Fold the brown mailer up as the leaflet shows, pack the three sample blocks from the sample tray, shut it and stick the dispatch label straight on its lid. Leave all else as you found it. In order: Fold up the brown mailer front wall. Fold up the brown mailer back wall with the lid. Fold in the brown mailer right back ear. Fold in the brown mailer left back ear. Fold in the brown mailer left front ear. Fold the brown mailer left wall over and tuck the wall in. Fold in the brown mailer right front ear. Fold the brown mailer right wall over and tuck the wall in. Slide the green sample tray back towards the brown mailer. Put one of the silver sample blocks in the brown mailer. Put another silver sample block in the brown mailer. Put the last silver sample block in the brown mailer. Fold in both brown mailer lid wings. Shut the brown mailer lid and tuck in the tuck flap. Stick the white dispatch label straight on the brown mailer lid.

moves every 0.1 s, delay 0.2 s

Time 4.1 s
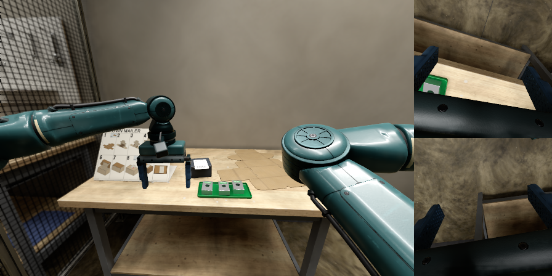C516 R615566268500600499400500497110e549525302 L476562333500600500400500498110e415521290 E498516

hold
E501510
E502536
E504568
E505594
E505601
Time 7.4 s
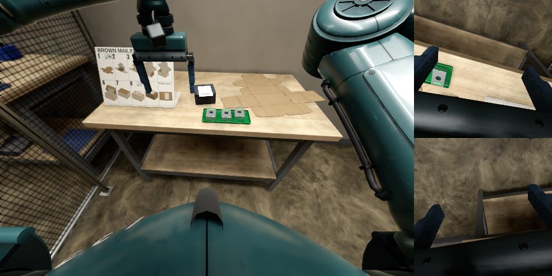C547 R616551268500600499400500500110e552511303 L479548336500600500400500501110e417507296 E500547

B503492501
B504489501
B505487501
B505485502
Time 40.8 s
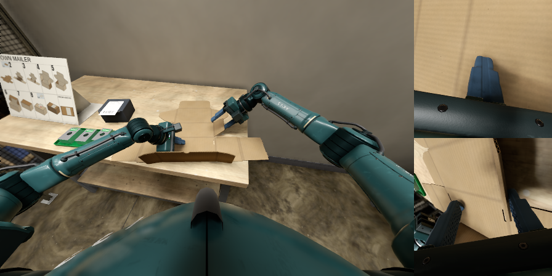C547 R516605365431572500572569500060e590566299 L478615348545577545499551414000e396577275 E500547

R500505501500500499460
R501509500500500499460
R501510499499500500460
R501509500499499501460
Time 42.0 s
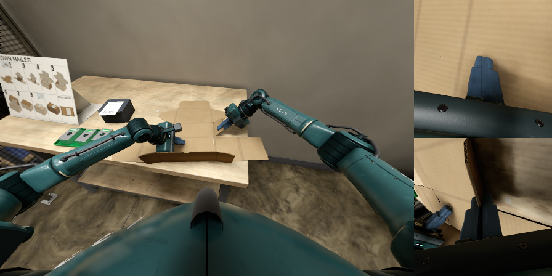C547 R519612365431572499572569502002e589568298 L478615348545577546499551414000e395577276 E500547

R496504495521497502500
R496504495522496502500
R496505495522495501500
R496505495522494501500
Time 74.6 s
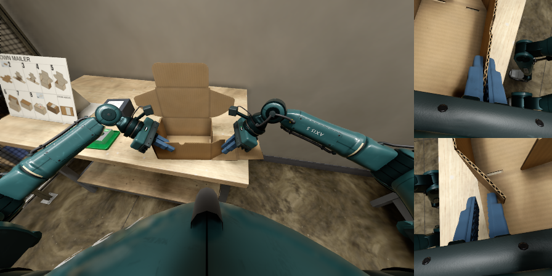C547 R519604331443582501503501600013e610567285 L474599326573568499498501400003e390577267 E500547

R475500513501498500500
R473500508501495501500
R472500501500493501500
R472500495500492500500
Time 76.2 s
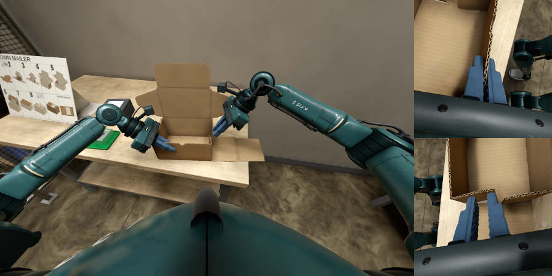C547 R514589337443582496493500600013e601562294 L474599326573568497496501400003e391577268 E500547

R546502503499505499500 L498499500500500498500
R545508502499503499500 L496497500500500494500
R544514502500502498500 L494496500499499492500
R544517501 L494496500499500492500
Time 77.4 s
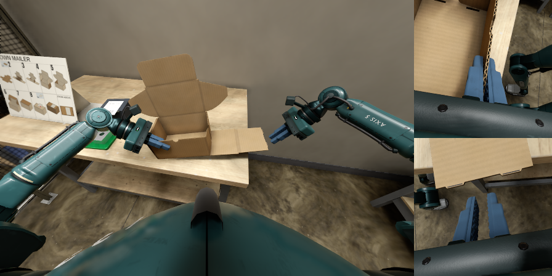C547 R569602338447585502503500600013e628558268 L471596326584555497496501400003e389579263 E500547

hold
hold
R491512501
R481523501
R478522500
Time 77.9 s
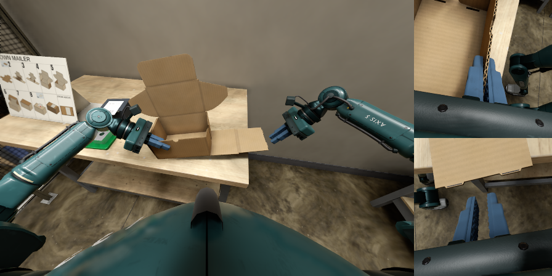C547 R569602338447585502503500600013e627558268 L471596326584555497496501400003e389579263 E500547

R479511500 L500500500500500500500
R481495501 L502502500500500503500
R481482501 L504504500500500506500
R477473501500500501500 L506504500500500507500
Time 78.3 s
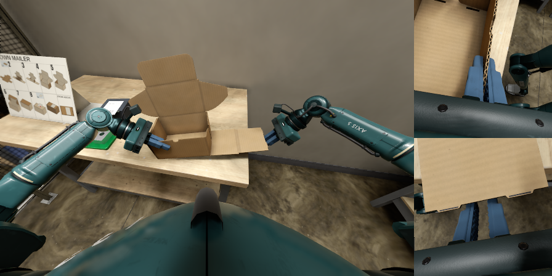C547 R560609339447585502503500600013e624562271 L471596326584555497496501400003e389579263 E500547

R471471501500500503500 L506505500500500507500
R466471501 L506505499500500507500
R462472501 L505504499500501506500
R459474501500500498500 L503502500500501503500
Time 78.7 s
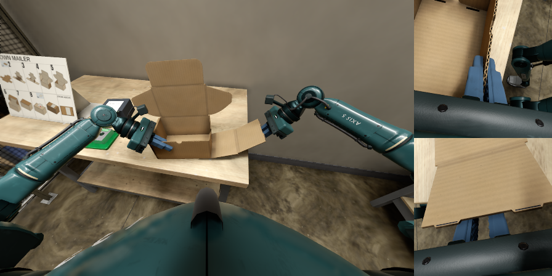C547 R548598339445584502503500600013e620560278 L473598326576565498496501400003e390577266 E500547

R457477501499499495500
R456480501499499493500 L501501500500500500500
R457482501500500492500
R459486501500500491500
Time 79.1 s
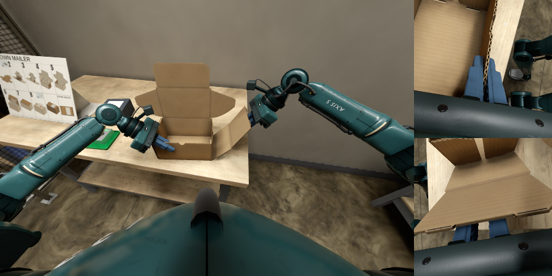C547 R530587340449586501503500600013e609557290 L474599326574568497496501400003e391577268 E500547

R461491501499500490500
R464497501500500490500
R468502501500500491500
R471508501500500490500
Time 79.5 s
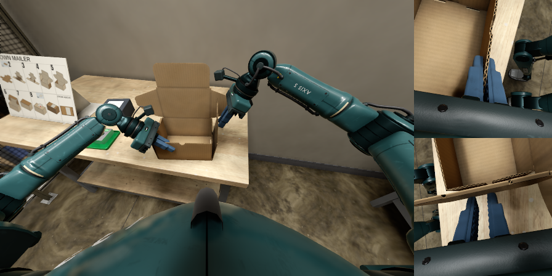C547 R514582340460592501503501600013e597552300 L474599326573568498496501400003e391577268 E500547

R472513501500500489500
R475518500499499488500
R479522500499499487500
R484527500500500487500
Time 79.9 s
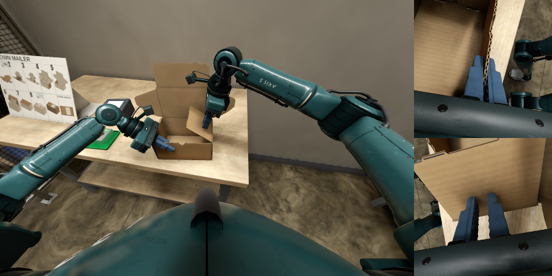C547 R500585341478598501503500600013e576548307 L474599326573568498497501400003e391577268 E500547

R489530500500500488500
R498531500500500490500
R507530500500500493500
R515528499500500494500
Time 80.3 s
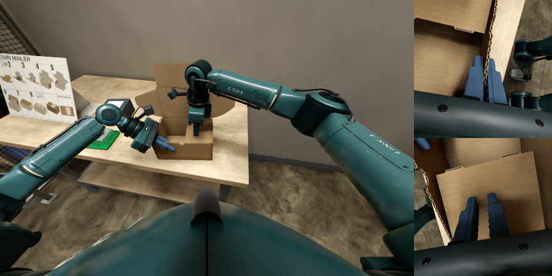C547 R494597341497600500503500600013e564549308 L474599326573568498497501400003e391577268 E500547

R521523499499500495500
R522515500500500496500 L500500500
R522510500500500497500
R520505499500500497500
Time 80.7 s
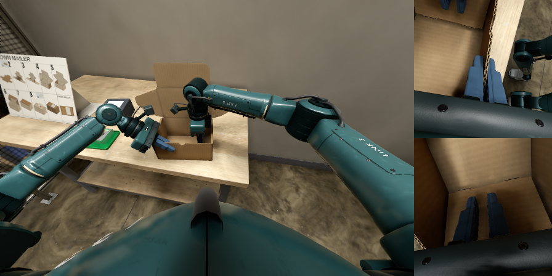C547 R500606341505600500503500600013e565552308 L474599326573568497496501400003e391577268 E500547

R522504500
R524504501
R524504502499501496500
R517505502
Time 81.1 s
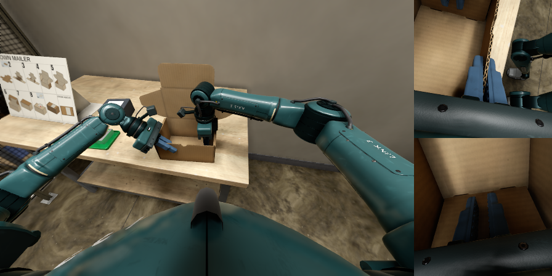C547 R507608340506600500503500600013e572553307 L476599325573568495493500400003e392578269 E500547

R510507501500500497500
R507509501
R506512501
R506514500
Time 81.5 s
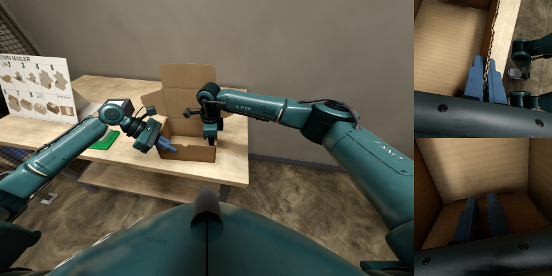C547 R510609340507600500503500600013e574553307 L476599325573568495493500400003e392578269 E500547

R506514500
R503511501
R500508501
R500507500499500499500
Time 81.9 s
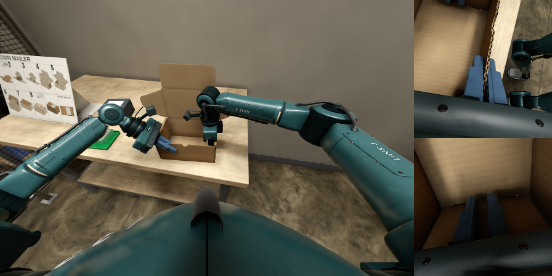C547 R510612340507600500503500600013e573554307 L476599325573568495493501400004e392578269 E500547

hold
hold
R500501501500500500500 L500500501500500500500
hold
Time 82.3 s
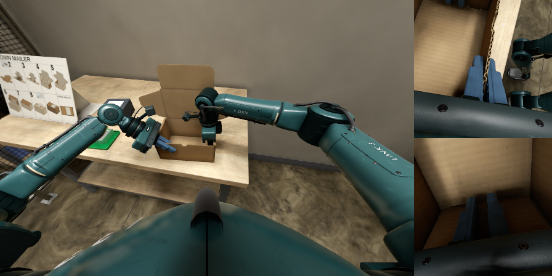C547 R509612341508600502503498600013e572554307 L475599326573568496493501400003e391578269 E500547

R500501500
hold
R500500500 L500500500500500500500
hold
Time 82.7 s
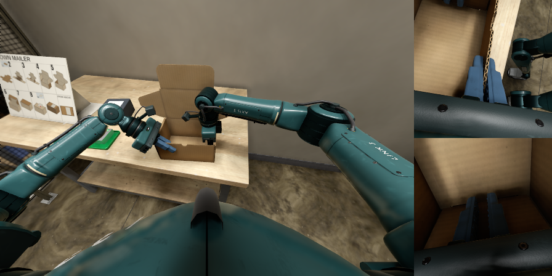C547 R509612341508600502503498600013e572554307 L475599325573568495492501400003e392578269 E500547

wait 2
R500501500500500500527 L500500500500500500540
L500500500500500500540
L500500500500500500540
L500500500500500500540
L500500500500500500537
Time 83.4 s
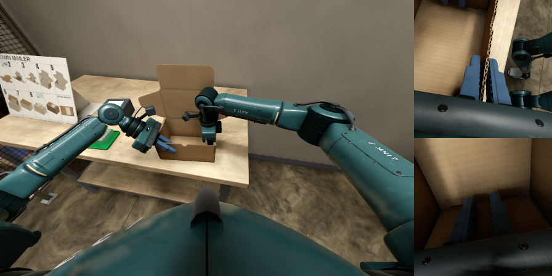C547 R509612341509600502503498600024e572554307 L475599325573568495492501400014e392578268 E500547

hold
hold
hold
hold
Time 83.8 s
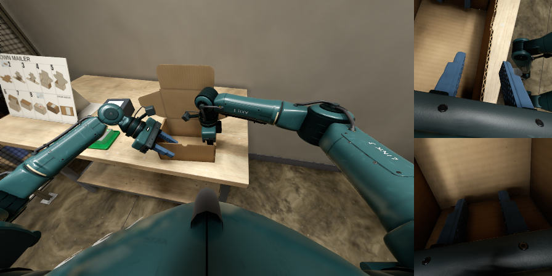C547 R509612341509600502503498600040e572554307 L475599325573568495492501400055e391578268 E500547

R498496500498500500500 L493493502500497500500
R495490500 L481482504499496501500
R494475499 L474474503
R496458497 L475470501
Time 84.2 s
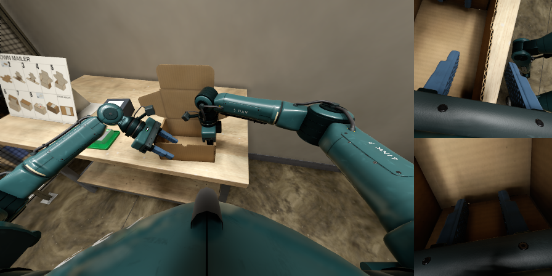C547 R509611340509600501503499600040e572554307 L474598325573568496494501400060e391577268 E500547

R501451497500499501500 L476466499
R508454498501499502500 L476462498
R521465498504499503500 L483470497
R536477498508498505500 L493486498
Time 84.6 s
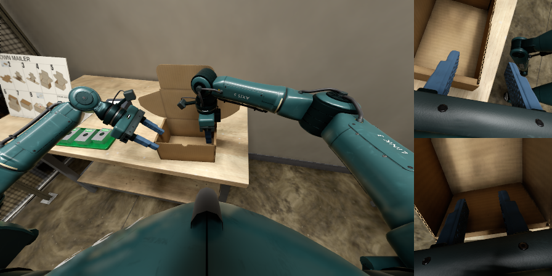C547 R508596340508600500503499600040e572546308 L463585326573568497496500400060e386570266 E500547

R546485499510497507500
R550488499510496508500
R550489499510496508500
R551488499510497507500
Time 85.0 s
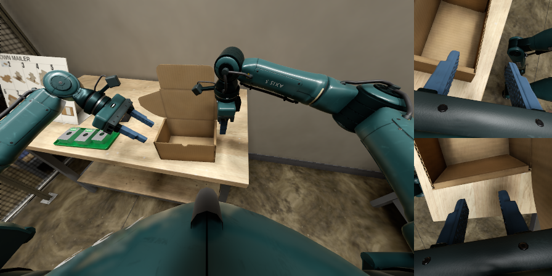C547 R524584339499599513500487599040e597542301 L459577325573568497496500400060e383566266 E500547

R551488500509497508500
R549488501506496510500
R547487505501495513500
R546485509496495516500
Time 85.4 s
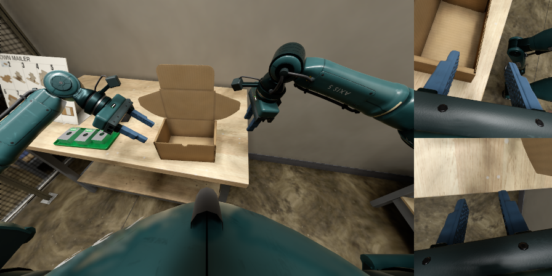C547 R544579338488596525497474597040e615543288 L459577325573568497496500400060e384566266 E500547

R544483513491495517500
R542481517487494516500
R539480520484495512500
R537480522483497507500
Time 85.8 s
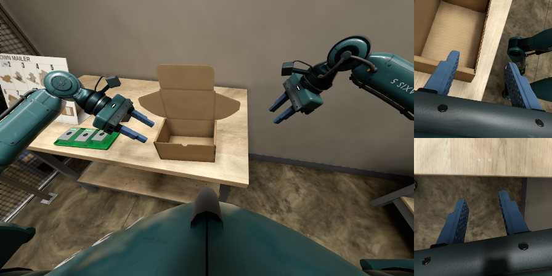C547 R566572343462591516495481598040e627543274 L459577325573568497496500400060e384567266 E500547

R528483518487498504500
R513492509493499501500
hold
R499500500500500499500
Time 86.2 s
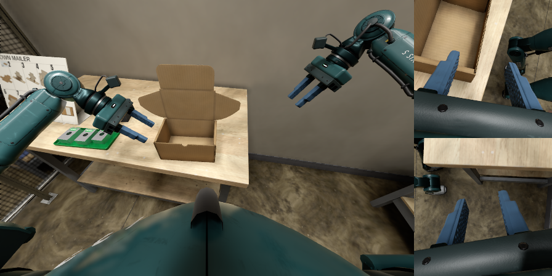C547 R580564350451587495492501600040e620540283 L459577325573568497496500400060e384566266 E500547

hold
R500500500
hold
L499500501
hold
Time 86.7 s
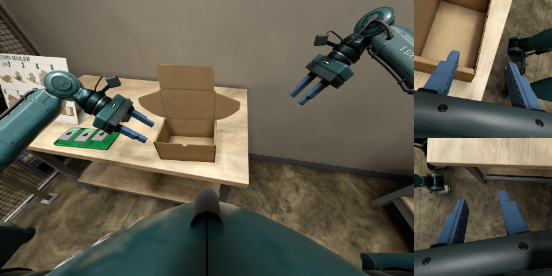C547 R580564350452588494492502600040e620540283 L459577325573568497496500400060e384566266 E500547

L500499500
hold
L500500500
hold
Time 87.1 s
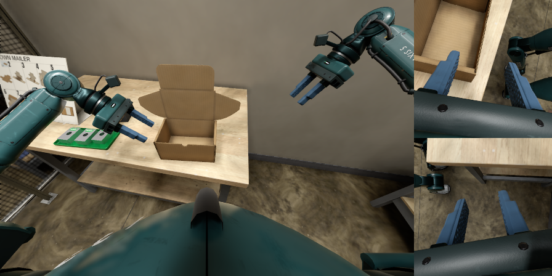C547 R580564350452588494492502600040e620540283 L459577325573568497496500400060e384566266 E500547

B500503499
B499508496
B498514492
B498520489
B497525486
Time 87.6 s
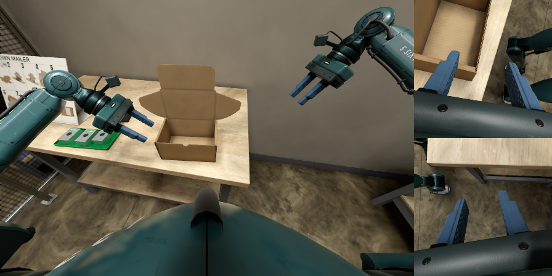C547 R580564350452588494492502600040e620540283 L458577325573568497496500400060e384566266 E500547

B497529484
B497532483
B496534482
B496535481
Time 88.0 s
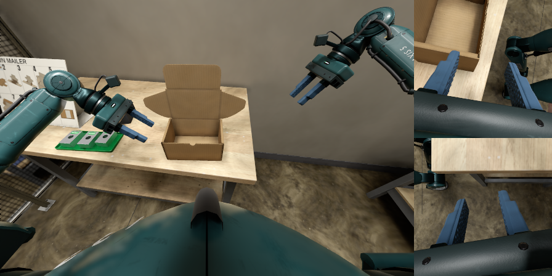C547 R580564350452588494492502600040e621540284 L458577325573568497496500400060e385566265 E500547

B496535480
B497534481
B497532483
B497528485
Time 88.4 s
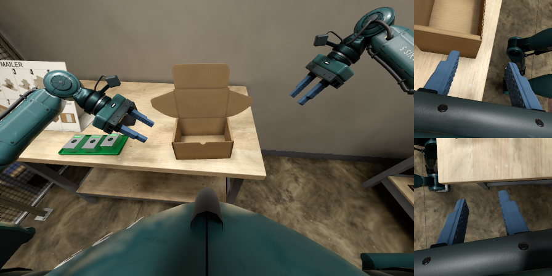C547 R580564350452588494492502600040e620540283 L458577325573568497496500400060e384566266 E500547

B497523487
B498518490
B499513493
B499507496
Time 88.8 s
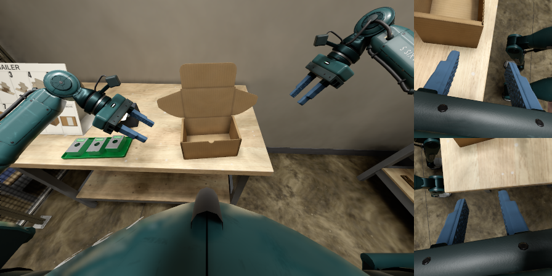C547 R580564350452588494492502600040e620540283 L458577325573568497496500400060e384566266 E500547

hold
hold
hold
hold
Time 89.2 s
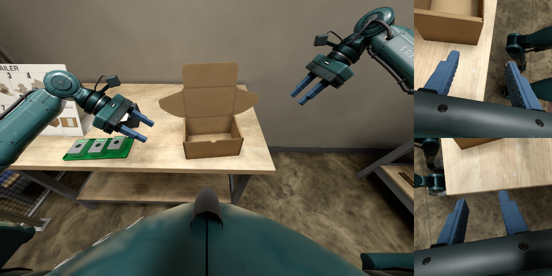C547 R580564350452588494492502600040e620540283 L458577325573568497496500400060e384566266 E500547

hold
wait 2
L498502503500500501500
L494505506501500503500e499495502
L489509510501500504500e498491503
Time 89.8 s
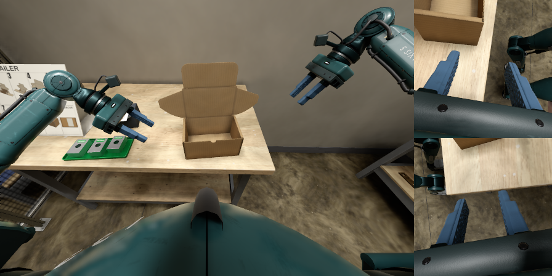C547 R580564350452588494492502600040e620540283 L458577326573569497496500400060e384566266 E500547

L484511514501500506500e498489505
L478515518501500508500e498487506
L471517521502500510500e498483507
L463518522502500511500e497481505
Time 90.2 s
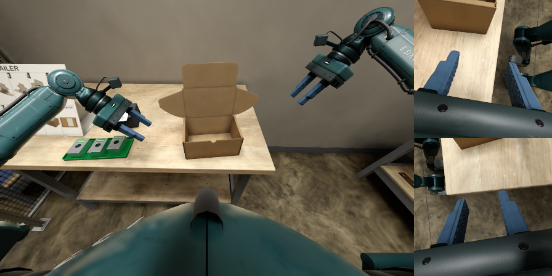C547 R580564350452588494492502600040e620540283 L453581331568574498496501400060e383563267 E500547

L455518522502499513500e496478504
L447518521502499514500e496478503
L439516519502498515500e496478502
L432513515501497516500e496478500
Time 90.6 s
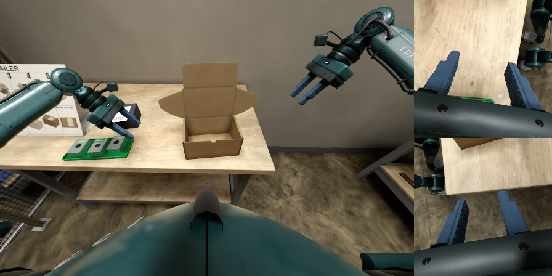C547 R580564350452588494492502600040e620540283 L433590341552586501496503400060e381553270 E500547

L426509510501497516500e495476497
L423505504500497516500e495477495
L423501499500496515500e495480495
L425498494499496514500e495482493
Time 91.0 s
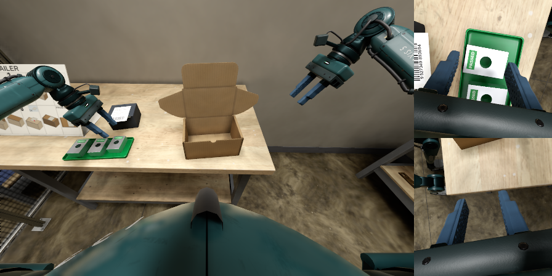C547 R580564350452588494492502600040e620540283 L401594346531595503499503400060e380543269 E500547

L430495489499496513500e497486493
Re501498499 L436494485498496511500e496488493
L446494484498496509500e498489493
L456494485498497508500e498491494
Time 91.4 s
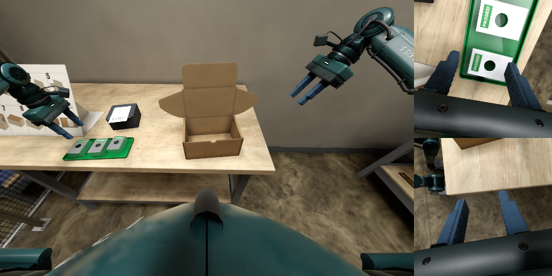C547 R580564350452588494492502600040e620540283 L374593342514599503504502400060e378538267 E500547

L467494488499497506500e498494495
L478495491499498504500e499495496
L489498495
hold
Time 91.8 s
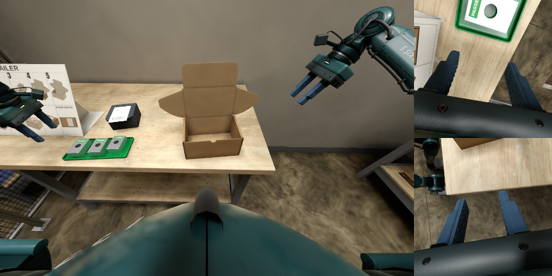C547 R580564350452588494492502600040e620540283 L355590336504600501509501400060e377533264 E500547

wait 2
L500500500
L500501500
L501516502500501500500
L503534504500502500500
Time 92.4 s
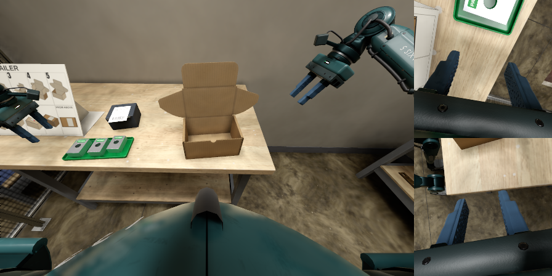C547 R580564350452588494492502600040e620540283 L355590336504600501509500400060e377533264 E500547

L504544505500503500500
L503543505500503500500
L502534504500502501500
L502523502
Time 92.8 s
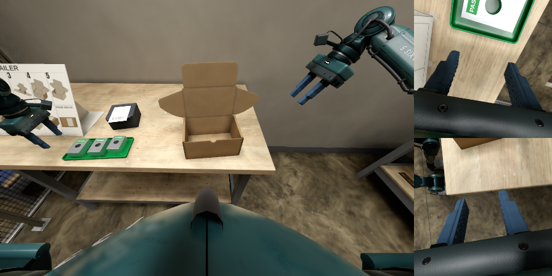C547 R580564350452588494492502600040e620540283 L356604337504600500506500400060e379539268 E500547

L503514500501501500500
L504510500
L509506501
L516502502
